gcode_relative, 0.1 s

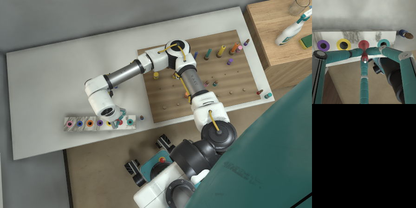R 378 16 97, -4 -2 -100, -92 -40 4, 6, tips 0 -8 198, 9 6 199, -8 5 199. Base. Camera 91 1 1212, 20 -16 -97, -62 -79 0

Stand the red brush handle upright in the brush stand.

G91 G1 X0.0 Y0.0 Z-0.5 A0.0 B0.0 C0.0 S20.6
